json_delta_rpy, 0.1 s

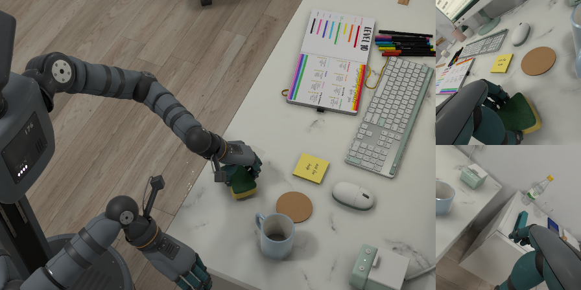R 526 -70 200, 0 0 -100, 100 0 0, 96, tips 15 -12 123, 21 106 124, 4 106 125, -13 107 122, -28 104 102. L 497 301 34, 0 0 -100, -71 -71 0, 46, tips 16 -14 125, 21 -76 126, 4 -75 126, -12 -70 122, -28 -71 109. Camera 885 -581 1459, -28 54 -80, 90 43 -2

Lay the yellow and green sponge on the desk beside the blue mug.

{"left": {"position": {"x": -1.0, "y": -17.9, "z": 1.1}, "grip": 0.32}}
